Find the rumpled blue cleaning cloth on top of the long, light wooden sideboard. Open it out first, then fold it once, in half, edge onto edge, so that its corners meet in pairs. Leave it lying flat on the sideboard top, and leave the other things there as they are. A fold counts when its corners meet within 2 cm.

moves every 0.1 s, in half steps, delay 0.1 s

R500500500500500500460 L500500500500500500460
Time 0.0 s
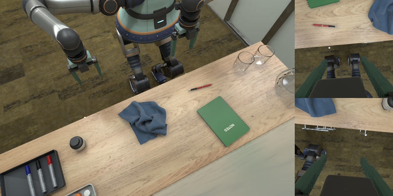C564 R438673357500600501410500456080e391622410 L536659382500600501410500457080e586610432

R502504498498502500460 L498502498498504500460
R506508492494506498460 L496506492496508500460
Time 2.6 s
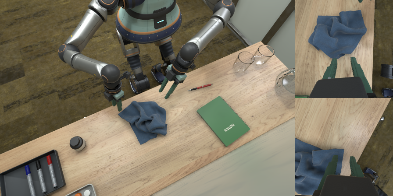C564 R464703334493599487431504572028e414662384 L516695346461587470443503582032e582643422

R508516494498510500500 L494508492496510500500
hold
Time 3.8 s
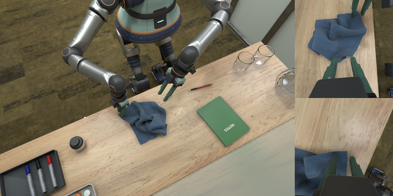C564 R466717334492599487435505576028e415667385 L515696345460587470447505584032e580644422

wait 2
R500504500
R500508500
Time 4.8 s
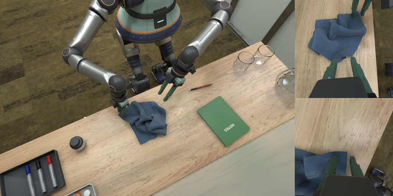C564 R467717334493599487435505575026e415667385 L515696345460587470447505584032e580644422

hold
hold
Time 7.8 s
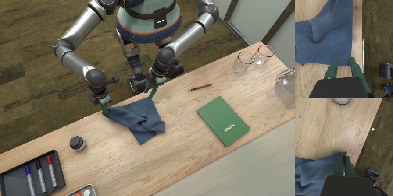C564 R450700330493599487435505576004e407658387 L497704352470592476447505585028e564645419

hold
L500500500
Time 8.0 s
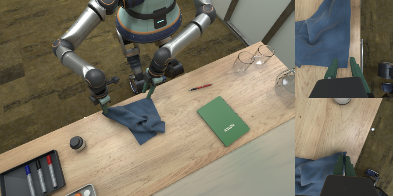C564 R450700330493599487435505576004e407658387 L496705353470592476447505585028e563645419

hold
L500504500
L502518500
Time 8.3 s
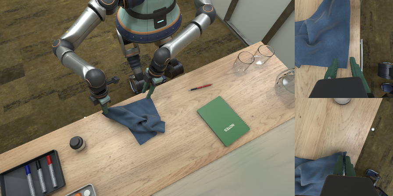C564 R450700330493599487435505576004e407658387 L496705353470592476447505585028e563645419

L504534502
L504546502e506518504
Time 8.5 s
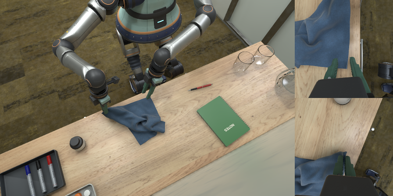C564 R450700330493599487435505576004e407658387 L496707353470592476447505585028e563647419

L502550504e504520504
L502538502e502518504
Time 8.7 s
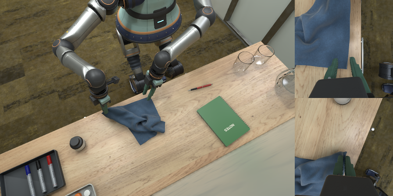C564 R450700330493599487435505576004e407659387 L496713353470592476447505585028e564649419

L502522500
L500510500
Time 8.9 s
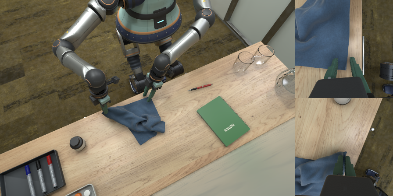C564 R450700329493599487435505576004e407658387 L497716354470592476447505585028e563650419

hold
hold
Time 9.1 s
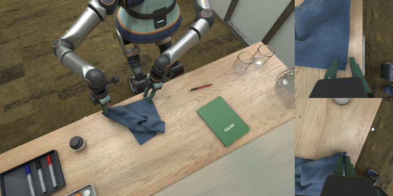C564 R450700330493599487435505576004e407658387 L497716354470592476447505585028e563650419

L500504500500500500472
hold
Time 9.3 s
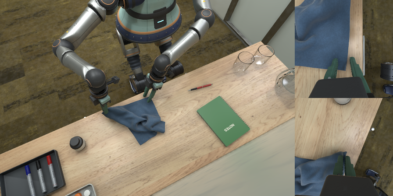C564 R450700330493599487435505576004e407658387 L497716353470592476447505585026e564650419

hold
hold
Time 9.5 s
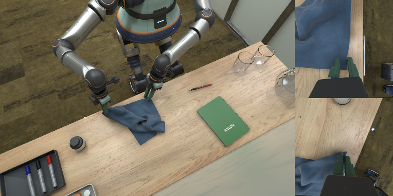C564 R450700330493599487435505576004e407658387 L497716353470592475447505585008e564650419

hold
hold
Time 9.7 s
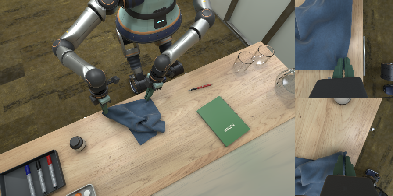C564 R450700330493599487435505576004e407658387 L497716353470592475447505585003e564650419

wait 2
R500494500500498500500 L500496502
R500484500 L500484504
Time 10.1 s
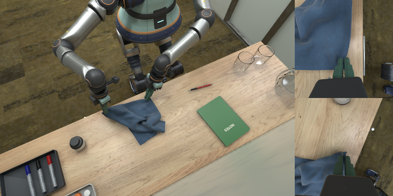C564 R450700330493599487435505575004e407658387 L497716353470592475447505585003e564650419

R500470504502498498500 L500460508504496498500
R500456506502496498500 L498438514504494496500
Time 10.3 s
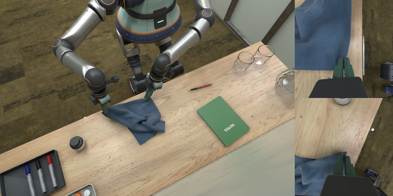C564 R450697330493599487434505575004e407658387 L497714354470592476447505585003e564648419

R498442510504496500500e500468492 L498422522506494496500
R498432512506494498500e498456492 L498410528506492496500
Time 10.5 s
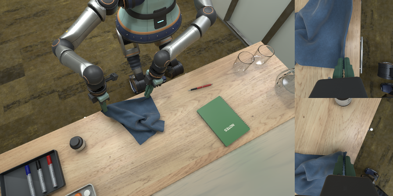C564 R450692330494599488433505574004e408655386 L496706356472593477445504583003e565643419

R498430514506492498500e498456494 L500406532508490494500
R498428516506492498500e502460494 L497402536508490494500e494432504
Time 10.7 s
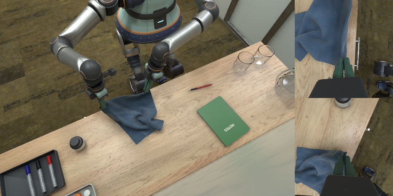C564 R450684332495599490431504572004e407650386 L496696359474594478442503582003e565637419

R498426516506492498500e504456492 L495402538508490494500
R500424516508492496500 L495402538508490492500
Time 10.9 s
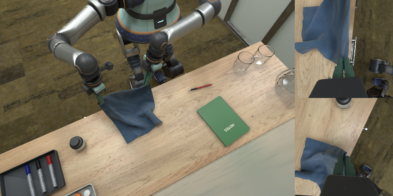C564 R450676333496600492429503570004e408645385 L496685363477595480439502579003e565629420

R500426514508492498500 L495404538508490494500
R498428514506492498500 L495404536508488494500
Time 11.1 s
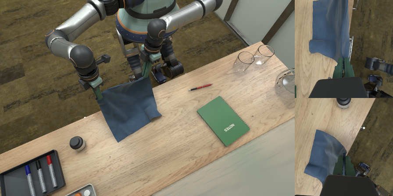C564 R450668335498600495427502568004e408638385 L495675367481596482436502577003e563623421

R500426514504494496500 L497404536508488494500
R502432512504492498500 L496412532506490494500
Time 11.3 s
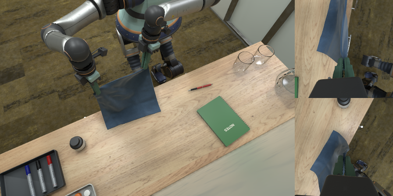C564 R450660336498600497425501566004e408630386 L495664371483597484433501574003e561617423

R510446500502492500500 L504428518504490496500
R518470488498490502500e518464498 L516456502500490500500
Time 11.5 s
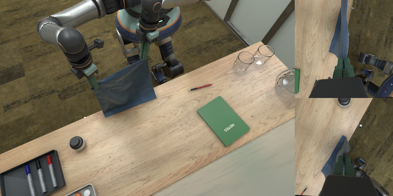C564 R450653337499600498423501564004e409624386 L495655374486598485430501572003e558613424

R528502470492488504500 L528492480496490504500e522492504
R539524457488488504500 L539520463492490506500e538506501
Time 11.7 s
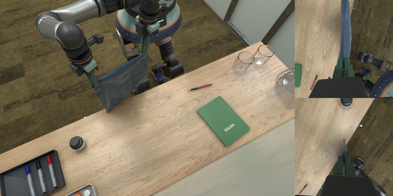C564 R452651335498600497421501562004e411622386 L497651373486598484428501569003e561612425

R547544447486486506500 L547540449488490508500
R549554441482486508500 L551552441486488508500
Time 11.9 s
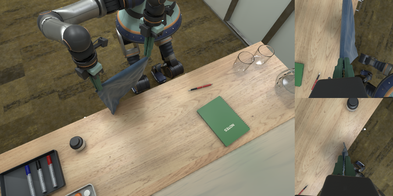C564 R457654330497600492418502558004e415622383 L501654368484597480425501566003e566614425

R551558441480486508500 L551558441486488508500
R551562441480484506500 L551564441486490508500
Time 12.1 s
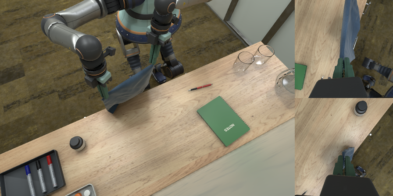C564 R462661324494599485415503553004e418624380 L507660362482595474422503563003e571618424

R551568441482484506500e530512480 L551568441486490510500
R549572443482486506500 L549570443486488510500
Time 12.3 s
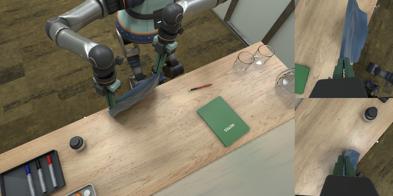C564 R468668318493597478412504548004e422625378 L512668356480593469420503560003e577624423

R549572443480484508500 L549570443484488510500
R547572443480484508500 L549570445484488510500e534544501
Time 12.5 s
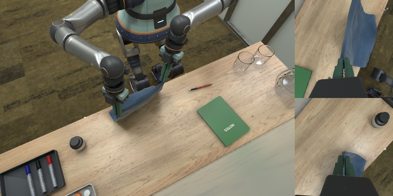C564 R473676312492596472410505543004e426627375 L518675349478590463417503556003e581629423

R547572443480486506500 L549572443486488508500e528546504
R549574441480486506500 L549572443486488508500e520548502
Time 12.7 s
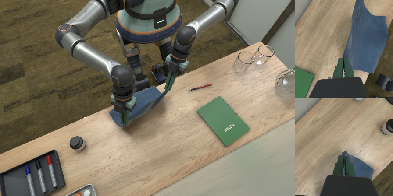C564 R479684305491593465407505537004e431630373 L523683343477587457415503552003e584634423

R549572443480484506500 L549570443484488510500e520552504
R549572443480484508500 L551568443484488510500
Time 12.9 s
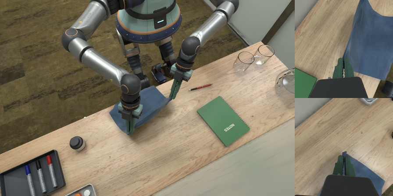C564 R484692299491590458405505531004e437634371 L528691337476584452413504549003e586640424

R549562441480484508500 L549562443484488510500
R549558441480484508500 L549556441484488508500
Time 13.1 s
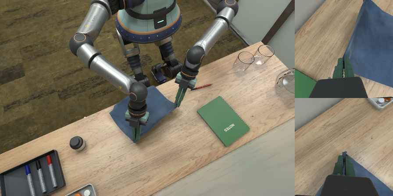C564 R489699293491587451403504525004e443638369 L534699331475580446411503545003e586646424

R549550441480484506500 L551550441486488508500
R547542443480486506500 L549540443486490510500
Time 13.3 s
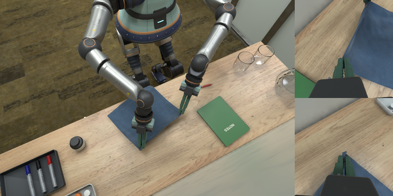C564 R495706287492583445402503519004e451642368 L539705325475576440409502541003e585651424

R543536447482488506500 L545532447486490510500
R539530453484488506500 L541528453488490508500
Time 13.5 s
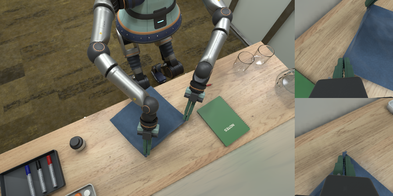C564 R500710281493579439401502514004e458647369 L544709319475573436407501537003e583656424

R527520464488490504500 L527520464490492504500
R514512478492494502500 L516510478494496502500
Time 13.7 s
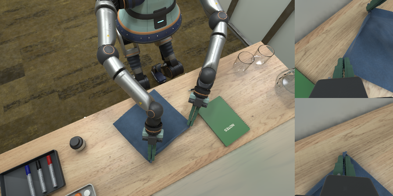C564 R504713276494576435400500509004e464650369 L548712314475569432406500534003e579659423

R506506490 L508504488
R500502496 L504502496
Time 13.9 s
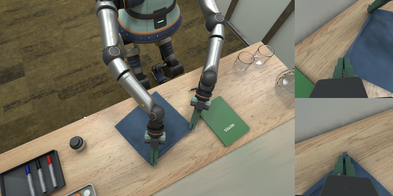C564 R505714275495574433400500507004e466651370 L550713312475568431406500534003e577659423

L500500500500498500500
hold
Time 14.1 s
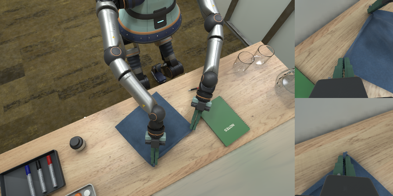C564 R505714274495574433400500507004e466651370 L550713312476568431406500533003e577660423

hold
R500500500500500500524 L502500500500500500526
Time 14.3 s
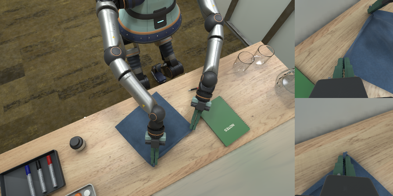C564 R505714274495574433400500507004e466651370 L550713312476568430406500533003e577659423

hold
hold
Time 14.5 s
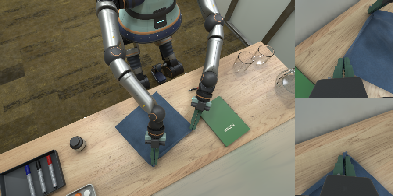C564 R505714274495574433400500508012e466651370 L550713312476568430406500533011e578659423

hold
R500500500
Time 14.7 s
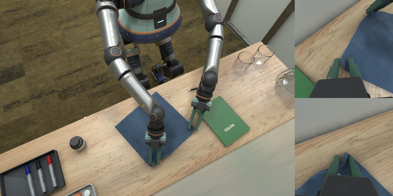C564 R505714274495574433400500508028e466651370 L550713312476568430406500533028e578660423

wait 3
R500498500 L500498500
R500488500 L498488500
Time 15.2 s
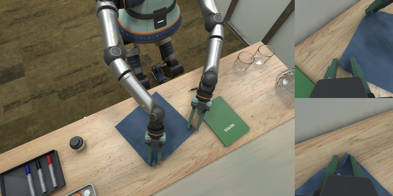C564 R505714274495574433400500507028e466651370 L550713312476568430406500533029e578659423

R498476502500502500500 L496476504
R492462512504506498500e478466494 L488462514504504496500e524464502
